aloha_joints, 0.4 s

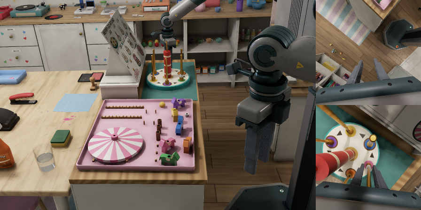R joints 52 79 -86 74 -87 56 -21, 437 -720 824, 0 0 -100, 25 -97 0, 32. L joints 36 86 -30 129 91 -96 170, 397 472 1095, 0 0 -100, -78 -63 0, 42. Torso joints 823. Base. Camera 647 1000 1570, -7 -86 -50, -99 11 -5
[0.621, 1.508, -0.532, 2.246, 1.585, -1.670, 2.960, 0.33, 0.910, 1.382, -1.506, 1.285, -1.518, 0.970, -0.366, 0.25, 0.823, 0.000, 0.000, 0.000]

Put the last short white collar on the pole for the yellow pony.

[0.621, 1.510, -0.532, 2.247, 1.585, -1.669, 2.959, 0.33, 1.006, 1.488, -1.432, 1.423, -1.554, 1.139, -0.322, 0.25, 0.823, 0.000, 0.000, 0.000]
